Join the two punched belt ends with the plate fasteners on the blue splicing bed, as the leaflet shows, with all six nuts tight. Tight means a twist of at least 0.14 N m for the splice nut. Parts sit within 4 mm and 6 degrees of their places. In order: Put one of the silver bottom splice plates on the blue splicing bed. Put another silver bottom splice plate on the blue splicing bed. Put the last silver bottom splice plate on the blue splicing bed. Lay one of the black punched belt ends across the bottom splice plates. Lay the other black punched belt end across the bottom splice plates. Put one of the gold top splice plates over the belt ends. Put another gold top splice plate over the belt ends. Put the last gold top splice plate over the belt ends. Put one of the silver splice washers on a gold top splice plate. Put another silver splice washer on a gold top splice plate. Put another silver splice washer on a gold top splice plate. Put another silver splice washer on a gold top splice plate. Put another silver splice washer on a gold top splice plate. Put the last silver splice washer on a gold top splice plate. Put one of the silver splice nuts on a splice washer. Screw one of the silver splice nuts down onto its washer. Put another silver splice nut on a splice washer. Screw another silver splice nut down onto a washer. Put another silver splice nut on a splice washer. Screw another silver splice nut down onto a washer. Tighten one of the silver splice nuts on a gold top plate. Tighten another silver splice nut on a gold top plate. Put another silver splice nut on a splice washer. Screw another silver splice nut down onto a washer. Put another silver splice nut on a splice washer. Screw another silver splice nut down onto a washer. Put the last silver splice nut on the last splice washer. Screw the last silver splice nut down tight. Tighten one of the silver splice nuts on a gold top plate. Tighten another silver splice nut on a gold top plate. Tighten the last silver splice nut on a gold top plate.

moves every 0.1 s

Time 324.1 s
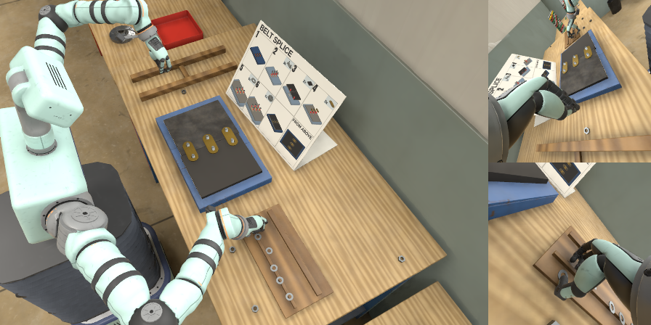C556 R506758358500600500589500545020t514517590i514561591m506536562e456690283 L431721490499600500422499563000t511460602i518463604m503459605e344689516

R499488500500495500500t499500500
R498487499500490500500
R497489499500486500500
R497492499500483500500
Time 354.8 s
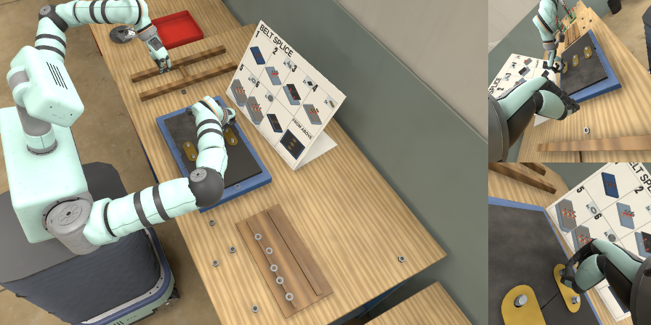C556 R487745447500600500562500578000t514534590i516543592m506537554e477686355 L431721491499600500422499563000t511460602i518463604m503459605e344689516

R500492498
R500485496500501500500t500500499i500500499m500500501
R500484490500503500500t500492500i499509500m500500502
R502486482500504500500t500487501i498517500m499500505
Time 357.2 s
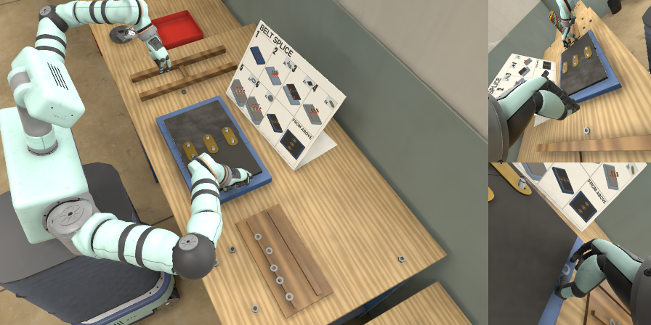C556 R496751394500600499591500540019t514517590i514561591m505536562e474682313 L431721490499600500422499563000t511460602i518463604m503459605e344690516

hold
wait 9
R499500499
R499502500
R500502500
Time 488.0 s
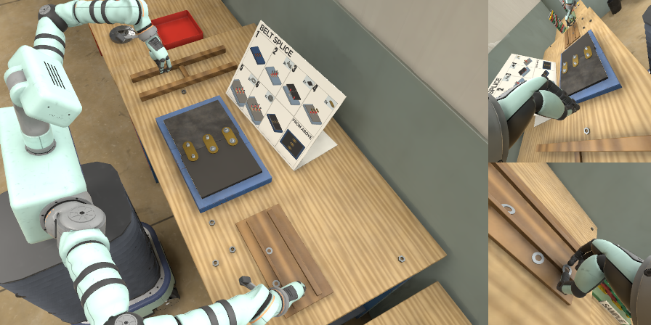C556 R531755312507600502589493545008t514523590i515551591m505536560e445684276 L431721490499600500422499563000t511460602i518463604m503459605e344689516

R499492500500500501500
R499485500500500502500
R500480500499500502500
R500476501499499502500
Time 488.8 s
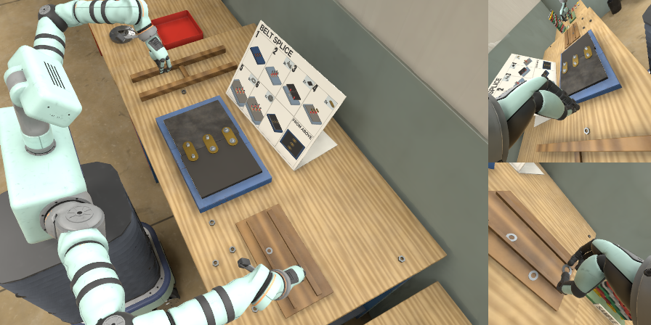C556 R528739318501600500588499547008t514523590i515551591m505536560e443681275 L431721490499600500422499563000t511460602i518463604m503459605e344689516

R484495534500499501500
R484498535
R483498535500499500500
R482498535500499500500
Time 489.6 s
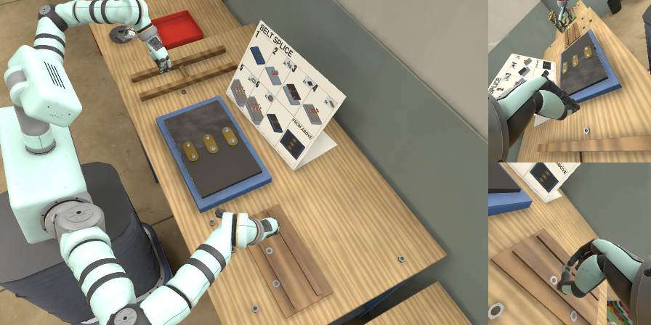C556 R515739348500600499587500548008t514523590i515551591m505536560e449682279 L431721490499600500422499563000t511460602i518463604m503459605e344689516

R482498535i500499500e516501512
R483498535e518501515
R482498535500499501500
R482499535t500501500
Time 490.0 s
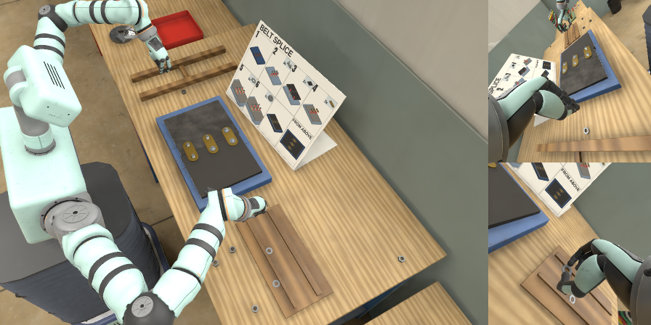C556 R506739365500600500586501550008t514523590i515550592m505536560e456683285 L431721490499600500422499563000t511460602i518463604m503459605e344689516

R482497535501499500500
R482498535i500499500
R482497534500498500500
R482497533t500501499i500498500
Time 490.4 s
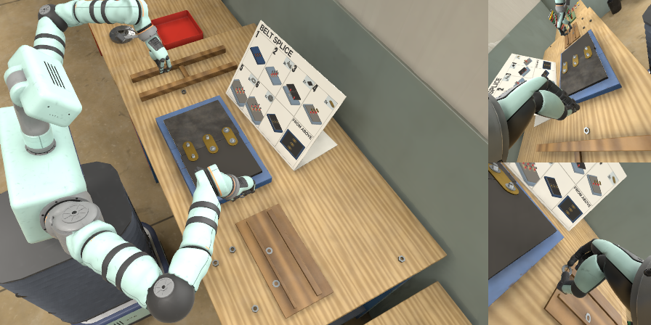C556 R500738379500600500586500552007t514524591i515550592m505536560e465684294 L431721490499600500422499563000t511460602i518463604m503459605e344689516

R482498533
R481499534501499500500e518499531
R481499535
R482499534500499500500
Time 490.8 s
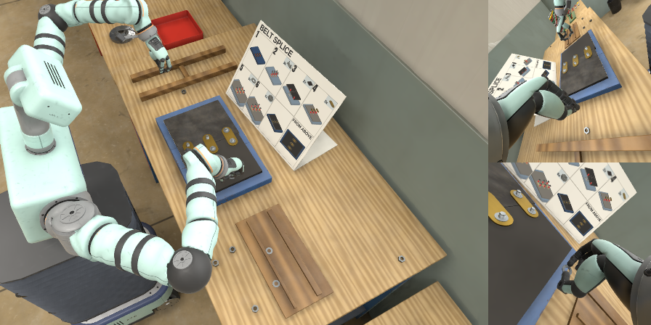C556 R491738396500600500585500553006t514524590i515550592m505536560e472684307 L431721490499600500422499563000t511460602i518463604m503459605e344689516

R483499534500499500500
R484499534
R484499534501499500500
R483499534
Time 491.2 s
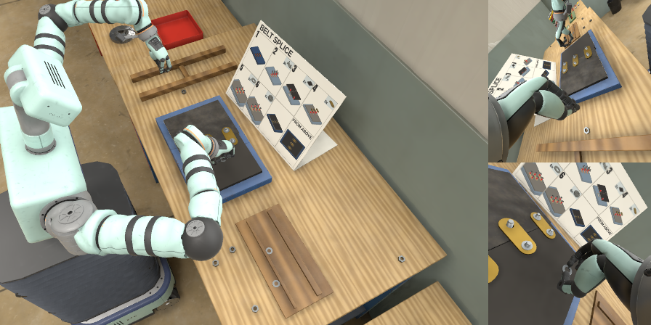C556 R484739412500600500584500554006t514524590i515550592m505536560e477684324 L431721491499600500422499563000t511460602i518463604m503459605e344689516

R482498534500498500500
R482497534
R482497534
R483498532501499499500
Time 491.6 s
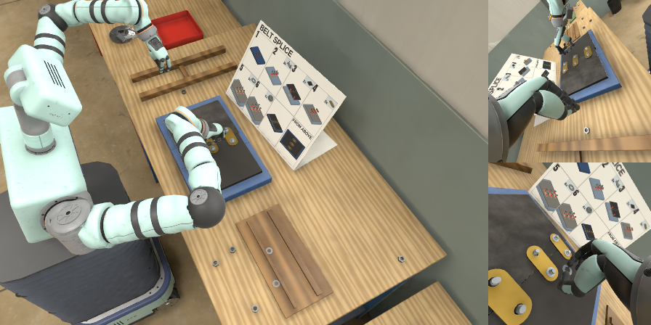C556 R476738428499600499583501555006t514524590i515550592m505536560e478683341 L431721491499600500422499563000t511460602i518463604m503459605e344689516

R485499529
R487501525501499500500
R490505518
R493508512501499500500
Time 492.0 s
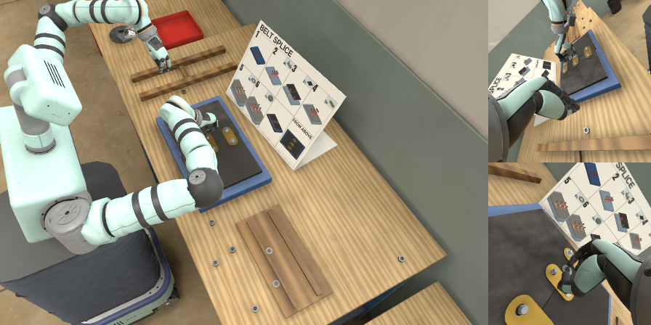C556 R471740438500600500583500556006t514524590i515550592m505536560e477684354 L431721491499600500422499563000t511460602i518463604m503459605e344689516

R496509506
R499507501
R500503499
hold
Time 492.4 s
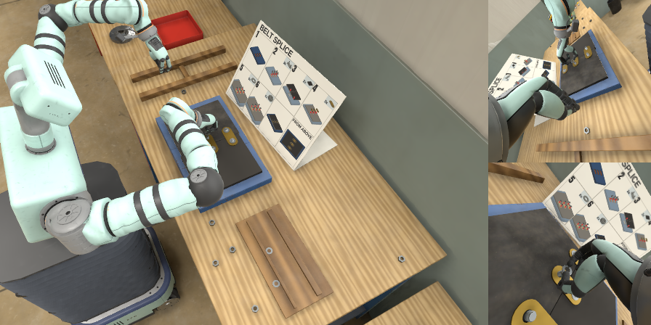C556 R471743439500600500582500557006t514524590i515550592m505536560e477687356 L431721491499600500422499563000t511460602i518463604m503459605e344689516

R499499499
hold
hold
hold
R500498497
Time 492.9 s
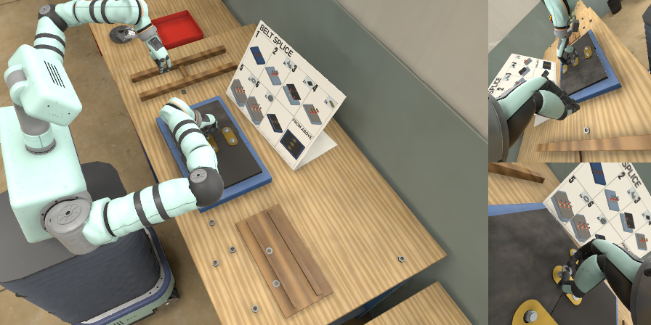C556 R470743440500600500582500557006t514524590i515550592m505536560e477687356 L431721491499600500422499563000t511460602i518463604m503459605e344689516

hold
hold
hold
hold
hold
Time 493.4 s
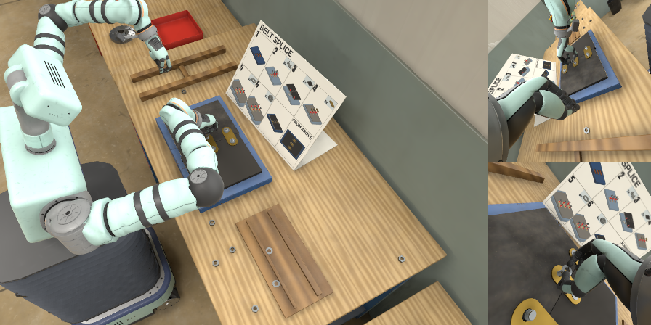C556 R471743439500600500582500557006t514525590i515550592m505536560e477687356 L431721491499600500422499563000t511460602i518463604m503459605e344689516

hold
hold
Rt500500501i500498499
hold
hold
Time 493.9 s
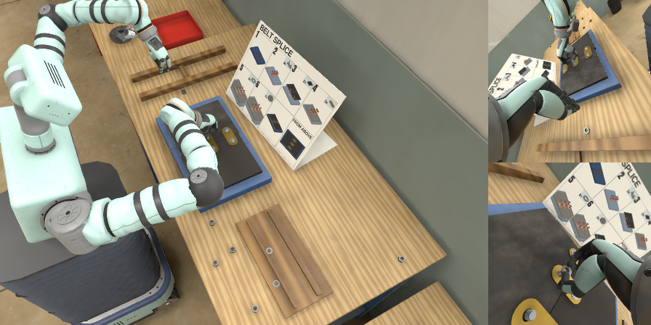C556 R471743439500600500582500557006t514524591i515549592m505536560e477687356 L431721491499600500422499563000t511460602i518463604m503459605e344689516

Rt500501499
hold
hold
hold
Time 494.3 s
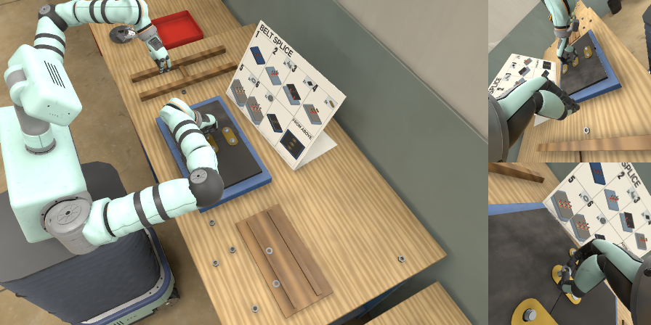C556 R471743439500600500582500557005t514525590i515549592m505536560e477687356 L431721491499600500422499563000t511460602i518463604m503459605e344689516

hold
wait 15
R500501498
R499502498
R499502498
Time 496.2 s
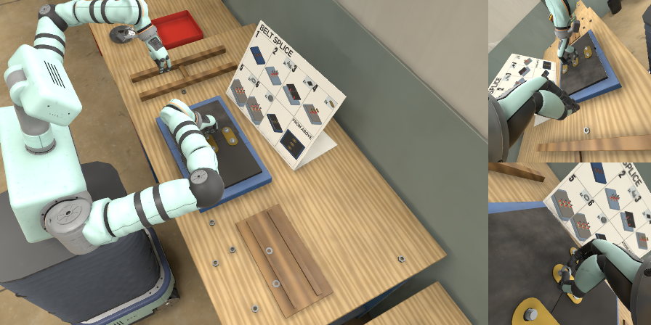C556 R470744439500600500582500557005t514525590i515549592m505536560e477687356 L431721491499600500422499563000t511460602i518463604m503459605e344689516

R499503498
R499503499
R499503499
R500504499
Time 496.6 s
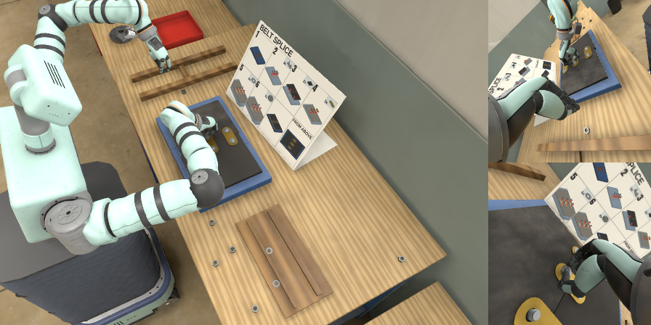C556 R470746439500600500582500557005t514525590i515548591m505536560e477688356 L431721491499600500422499563000t511460602i518463604m503459605e344689516

R500504498
R500504498
R500503499t500501500
R499501499i500499500
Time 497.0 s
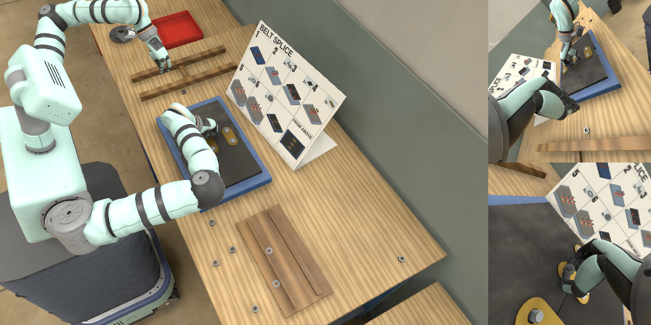C556 R471748439500600500582500557004t514526590i515548591m505536560e477690356 L431721491499600500422499563000t511460602i518463604m503459605e344689516

hold
Ri500499500
Rt500501500i500498500
hold
